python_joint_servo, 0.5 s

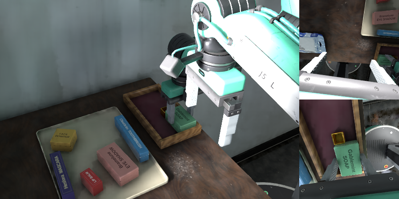R joints -16 2 -3 112 1 -95 87, 348 -239 45, 0 0 -100, -99 -11 0, 54. L joints 46 17 -72 111 51 -105 82, 424 -9 240, 0 0 -100, 0 -100 0, 110. Torso joints 850. Camera 696 360 620, -31 -74 -60, -92 39 0
right.servo_j([-0.287, 0.028, -0.051, 1.950, 0.013, -1.661, 1.523])
right.gripper.move(0.054)
left.servo_j([0.807, 0.289, -1.263, 1.929, 0.886, -1.836, 1.428])
left.gripper.move(0.110)
torso.move(0.850)

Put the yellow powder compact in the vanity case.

right.servo_j([-0.287, 0.028, -0.050, 1.959, 0.013, -1.671, 1.523])
right.gripper.move(0.069)
